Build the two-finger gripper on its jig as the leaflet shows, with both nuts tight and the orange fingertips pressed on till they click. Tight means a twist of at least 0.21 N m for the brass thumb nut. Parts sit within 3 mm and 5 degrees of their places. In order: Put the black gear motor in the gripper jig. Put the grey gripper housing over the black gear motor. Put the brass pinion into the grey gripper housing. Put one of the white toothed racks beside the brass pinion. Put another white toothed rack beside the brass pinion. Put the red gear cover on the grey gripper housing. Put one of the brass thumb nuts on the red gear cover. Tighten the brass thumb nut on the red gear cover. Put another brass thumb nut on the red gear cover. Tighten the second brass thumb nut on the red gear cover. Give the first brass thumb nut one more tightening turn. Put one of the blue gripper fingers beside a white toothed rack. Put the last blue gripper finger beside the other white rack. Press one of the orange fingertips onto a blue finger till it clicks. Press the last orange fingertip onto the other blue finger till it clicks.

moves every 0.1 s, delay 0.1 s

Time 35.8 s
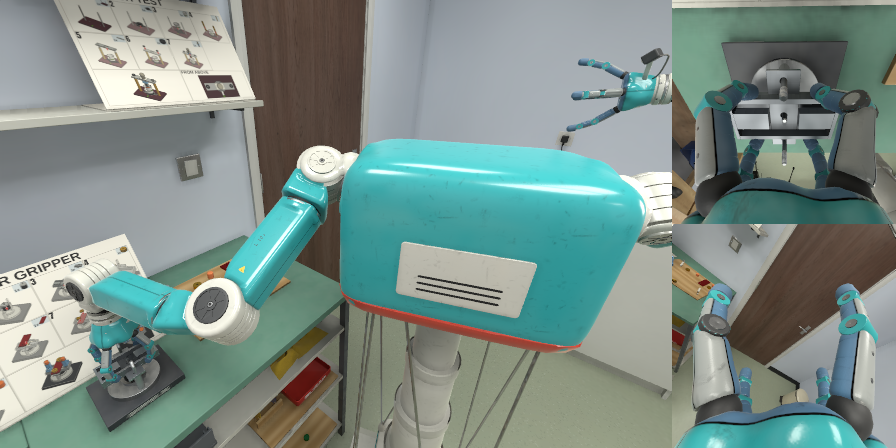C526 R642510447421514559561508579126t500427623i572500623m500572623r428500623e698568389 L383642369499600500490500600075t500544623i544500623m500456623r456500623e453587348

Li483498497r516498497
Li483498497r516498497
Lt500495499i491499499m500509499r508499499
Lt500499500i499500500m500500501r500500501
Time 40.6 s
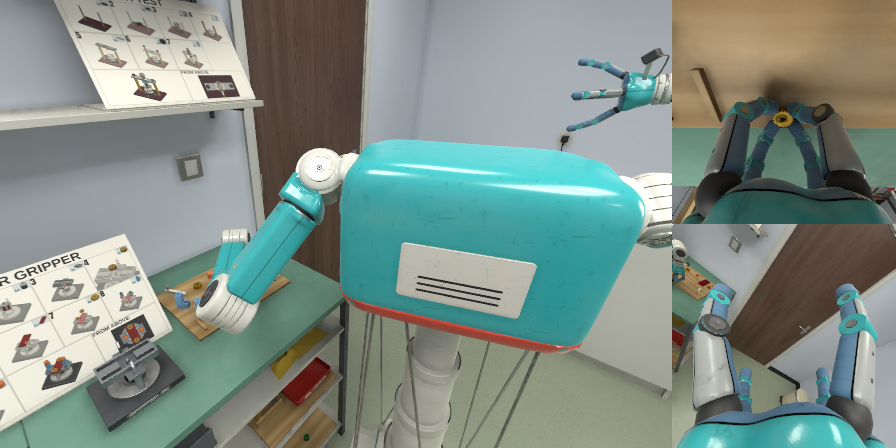C526 R642510447421514559561508579126t500427623i572500623m500572623r428500623e699568389 L429658438500600500490500599017t500514625i517500624m500484625r485500624e447600368

Lt500496498i498500499m500505498r502500499
Lt500493496i493500496m500511495r507500496
Lt500489495i488500493m500515492r512500493
Lt500488494i486500492m500518491r514500492
Li487500493
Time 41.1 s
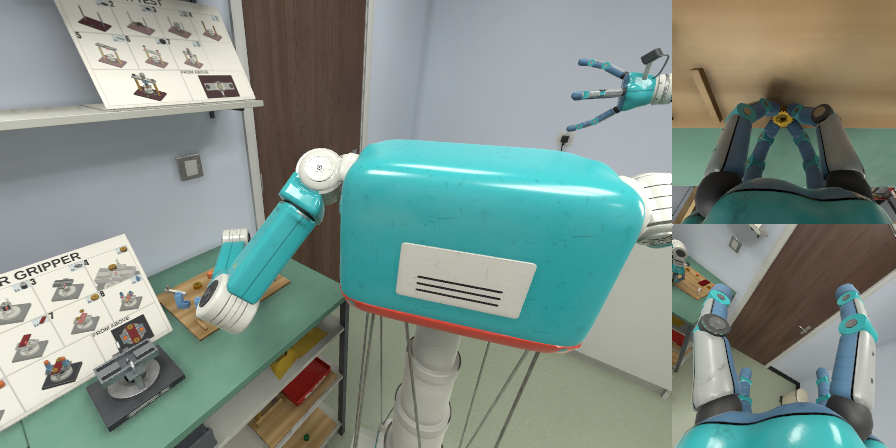C526 R642510447421514559561508579126t500427623i572500623m500572623r428500623e699568389 L429658438500600500490500599015t500513624i515500623m500485624r486500623e447600368

L500496500r513500493
L499483499
L498467498e495492496
L495455492501500501500e494487491
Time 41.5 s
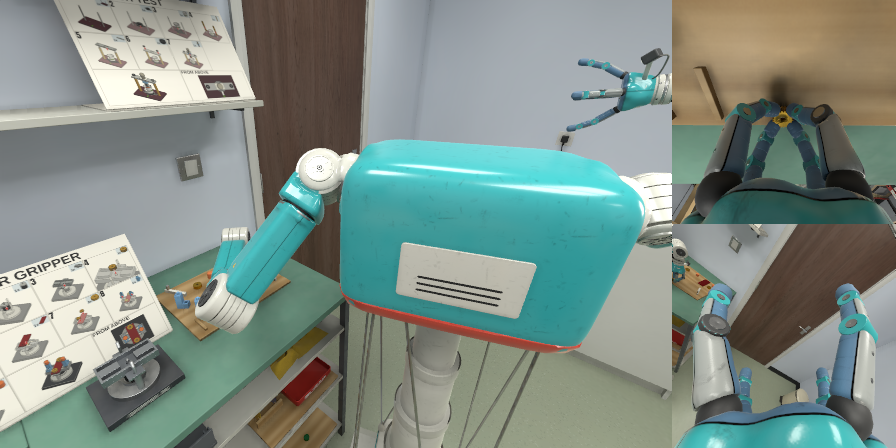C526 R642510447421515559561508579126t500427623i572500623m500572623r428500623e699568389 L429654438500600500490499599015t500513624i515500623m500485624r486500623e445598367

L491449483501500502500e492480483
L483456469501500505500e499474472
L475468457501500508500e510472463
L471482449500500512500e522475459
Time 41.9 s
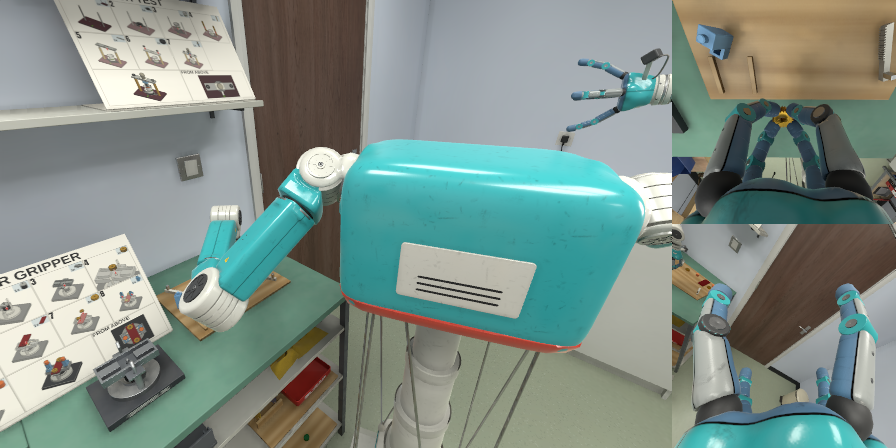C526 R642510447421515559561508579126t500427623i572500623m500572623r428500623e698568389 L422634428494600503490497599015t500513624i515500623m500485624r486500623e445588355

L468491445499500516500e537491465
L467495445497500517500e547511478
L468496445495499514500e543516488
L467497444494499505500e525509495
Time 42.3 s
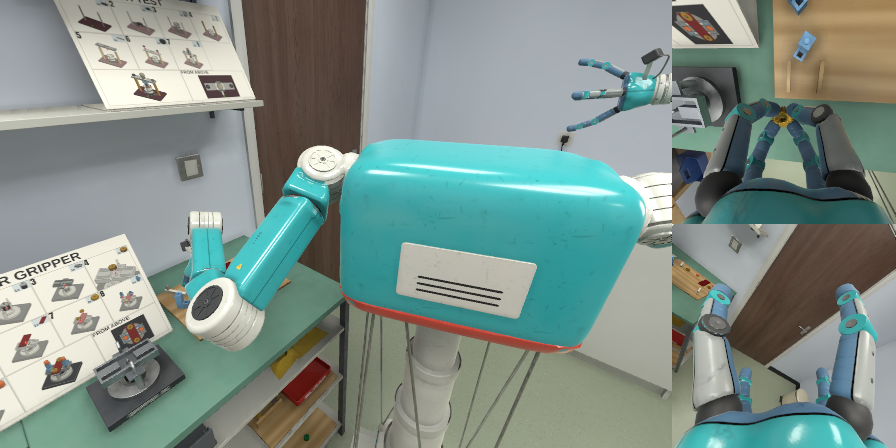C526 R642510447421514559561508579126t500427623i572500623m500572623r428500623e699568389 L407630405472596501490496599015t500513624i515500623m500485624r486500623e462589343

L467497444496499494500e505503500
L467498447499499485500e487493501
L469498452502500482500e475482500
L473501458503500484500e475482501
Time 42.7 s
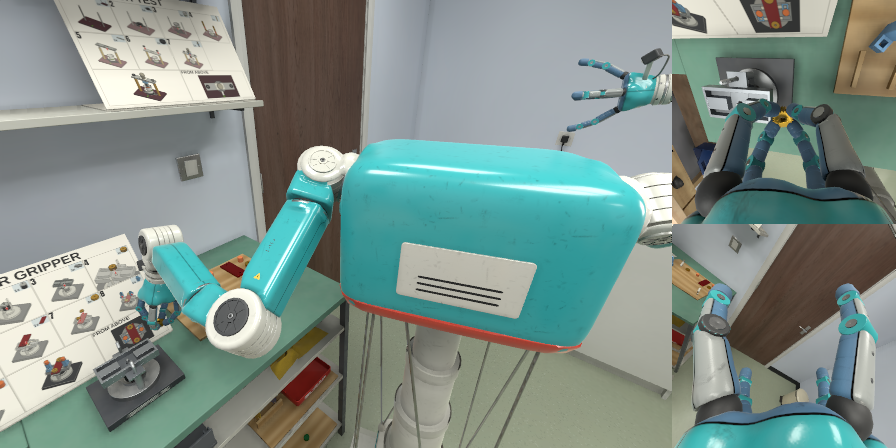C526 R642510447421514559561508579126t500427623i572500623m500572623r428500623e698568389 L392630381483599496489502599015t500513624i515500623m500485624r486500623e458585343

L480507467503500488500
L488512479502500493500
L494514490501500497500
L498511497
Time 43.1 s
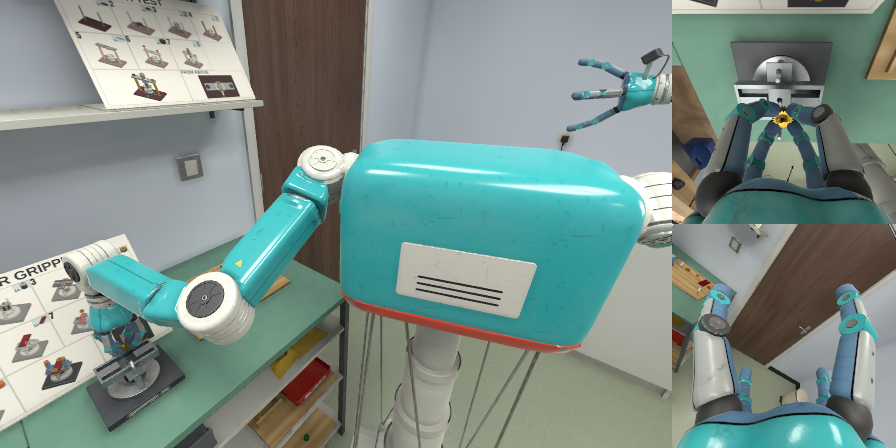C526 R642510447421514559561508579126t500427623i572500623m500572623r428500623e698568389 L384634369499600500489500599015t500513624i515500623m500485624r486500623e452582345

L500505499
hold
hold
L500499501
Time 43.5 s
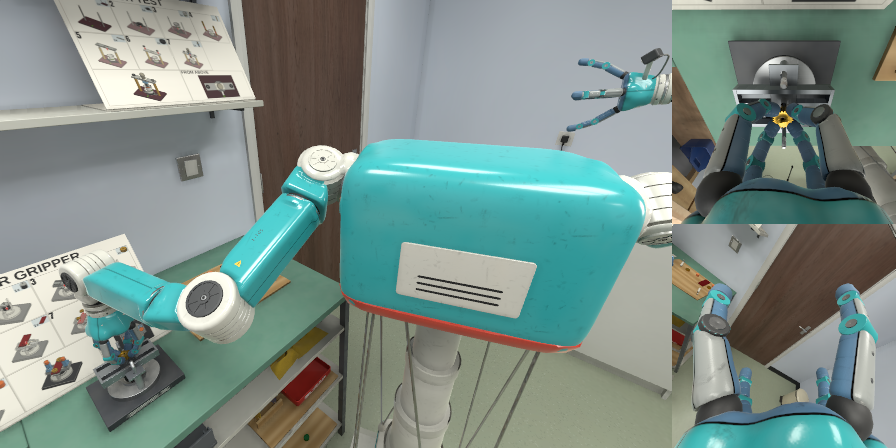C526 R642510447421514559561508579126t500427623i572500623m500572623r428500623e698568389 L384637369500600500489500599015t500513624i515500623m500485624r486500623e452583345

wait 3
L500500500
L500501500
L500502501
L500503501
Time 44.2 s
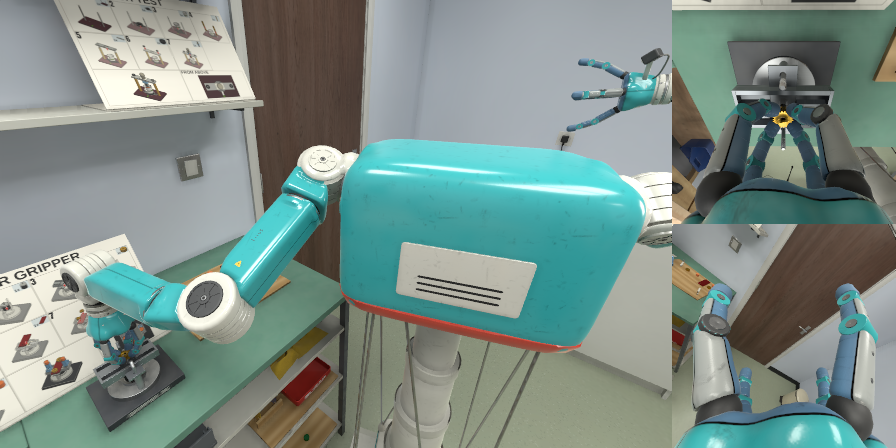C526 R642510447421514559561508579126t500427623i572500623m500572623r428500623e698568389 L384637369500600500489500599015t500513624i515500623m500485624r486500623e452583345

L500503501
L500503500
L500503500
L500503500
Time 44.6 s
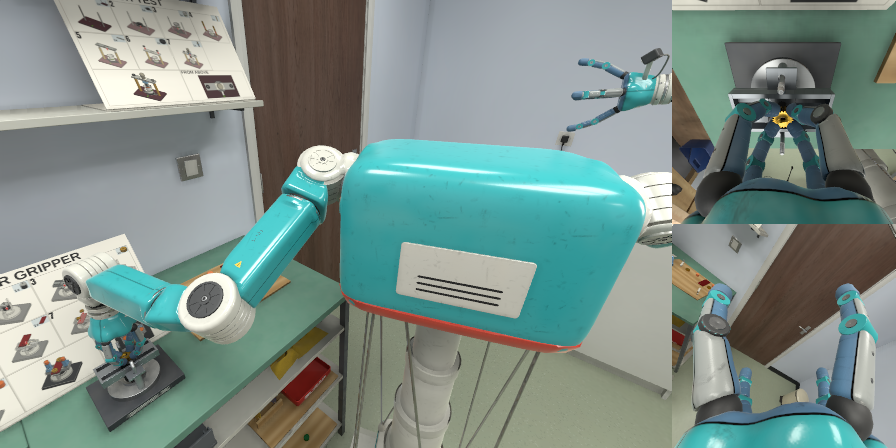C526 R642510447421514559561508579126t500427623i572500623m500572623r428500623e698568389 L384639369500600500489500599015t500513624i515500623m500485624r486500623e452584346

L500503500
hold
L500499500 B500500500
hold
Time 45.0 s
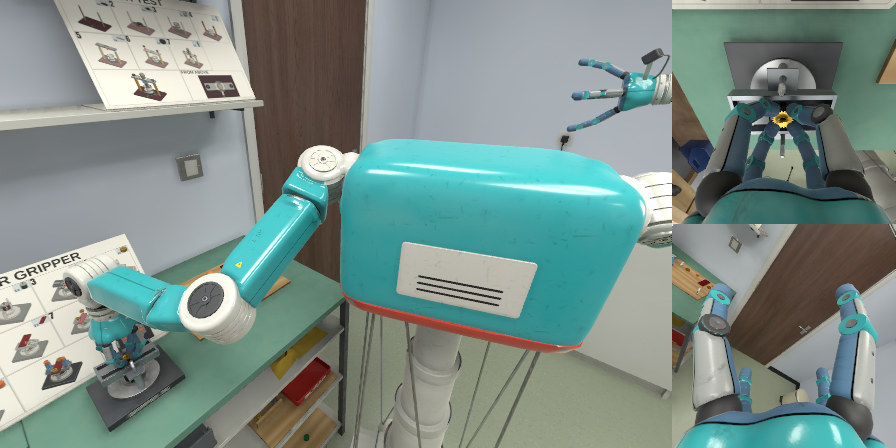C526 R642510447421514559561508579126t500427623i572500623m500572623r428500623e699568389 L384639369500600500489500599015t500513624i515500623m500485624r487500623e452584346

hold
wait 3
Lt500491496i490500496m500513494r509500496
Lt500497499i497500499m500505498r503500499
Lt500501500i501500500m500499500r499500500
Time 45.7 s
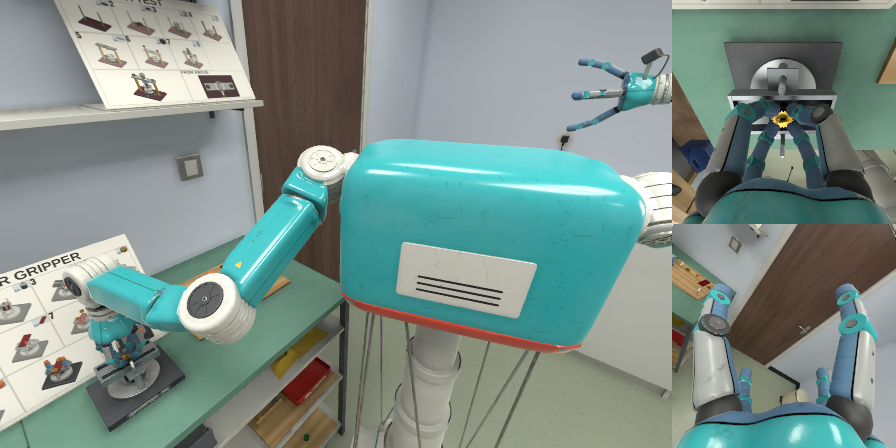C526 R642510447421514559561508579126t500427623i572500623m500572623r428500623e698568389 L384639369500600500489500599015t500514624i516500623m500485624r487500623e452584346

L500498500t500502500i502500500m500498500r498500500
L500495500t500503500i503500500m500497500r496500500
L500491500t500504500i504500500m500496500r496500500
Lt500509499i507500500m500492499r492500500
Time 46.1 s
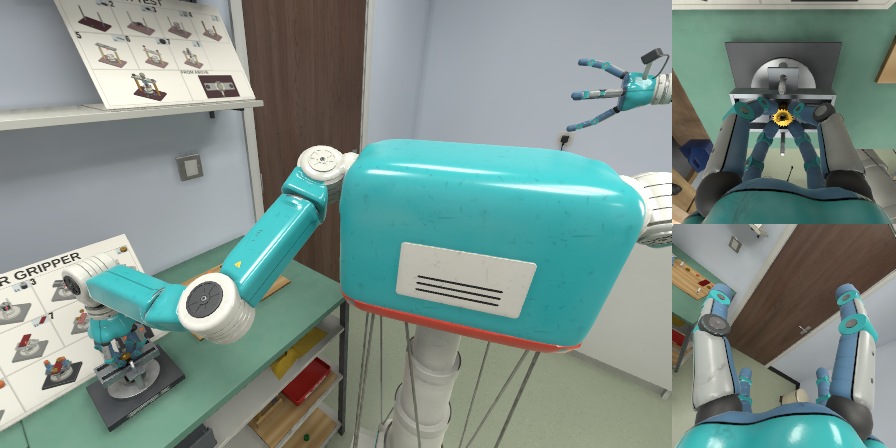C526 R642510447421514559561508579126t500427623i572500623m500572623r428500623e698568389 L384638369500600500489500599022t500517624i519500623m500482624r483500623e452583345

L500496500500499500500t500507499i504500500m500494499r494500500
hold
Lt500501500m500499500r498500500
L500499500
hold
L501497502
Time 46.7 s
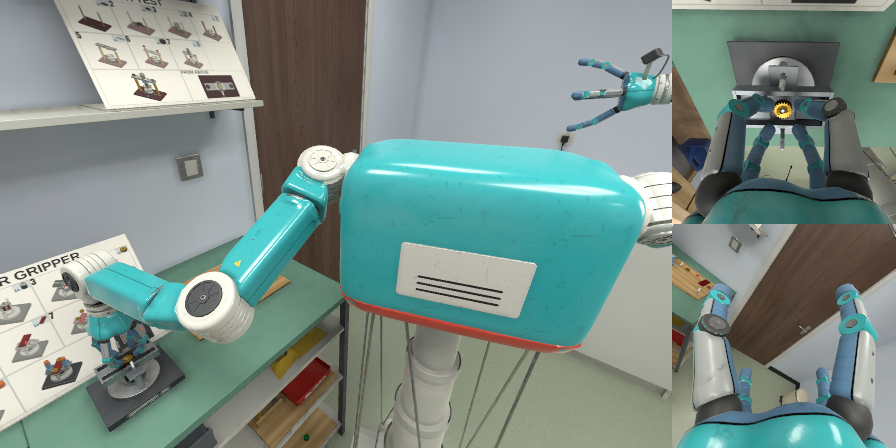C526 R642510447421514559561508579126t500427623i572500623m500572623r428500623e698568389 L384637369500600500488500599034t500524623i523500623m500476624r477500623e452583345

L504488508500501502500
L509479516499502505500
L518482530497503509500e515506495
L526489544496504513500e520515498
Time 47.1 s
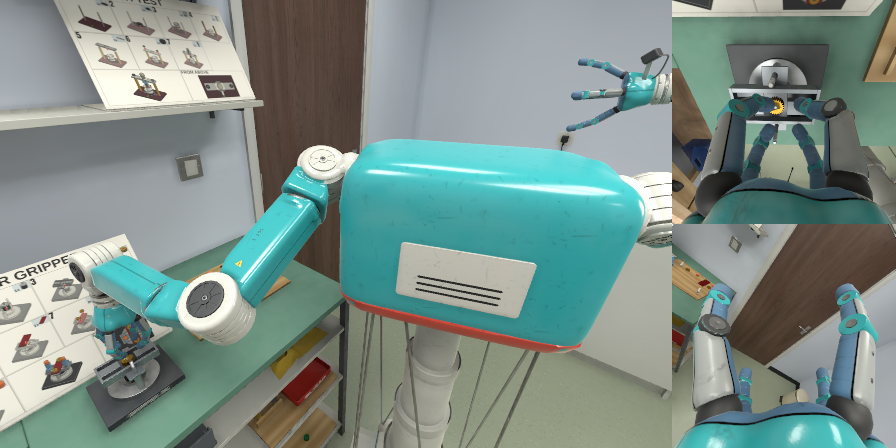C526 R642510447421514559561508579126t500427623i572500623m500572623r428500623e698568389 L387631375494600499491501600034t500524623i523500623m500476624r477500623e456583343

L530496551497505516500e522520502
L531500554498506516500e519521506
L531501555501507509500e507520512
L531501555503507500500e495519518
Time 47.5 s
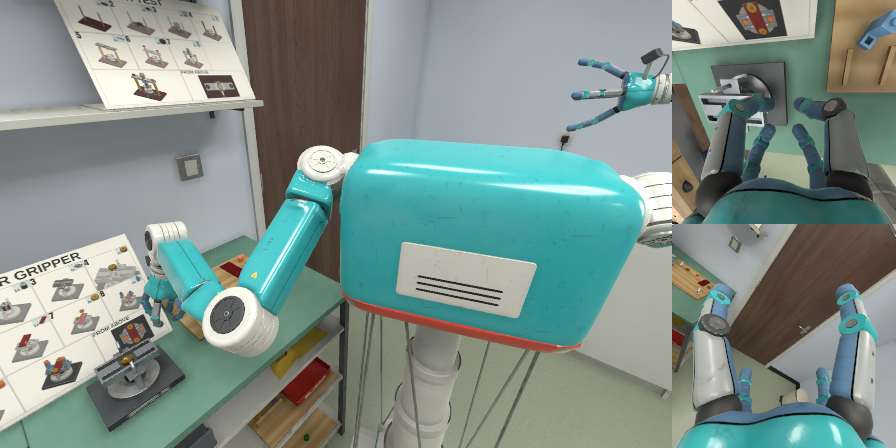C526 R642510447421515559561508579126t500427623i572500623m500572623r428500623e699568389 L401630397472596497498502600034t500524623i523500623m500476624r477500623e463592345

L530501555503507493500e484517524
L530501555502508490500e476513528
L529501554501508489500e464500525
L530500555501508488500e453486524
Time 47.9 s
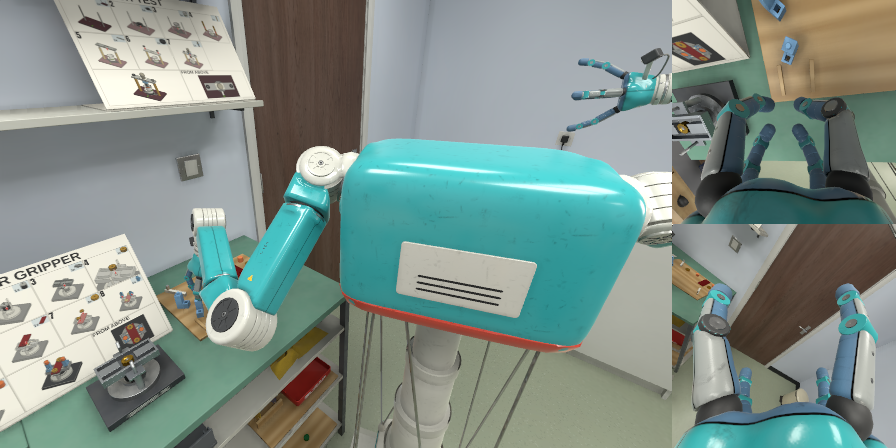C526 R642510447421514559561508579126t500427623i572500623m500572623r428500623e698568389 L415631421482598503510498600034t500524623i523500623m500476624r477500623e452596357

L530500554500507490500e453485530
L530501555500507493500e454483537
L530501555500507495500e456480543
L531502554499506496500e461482550
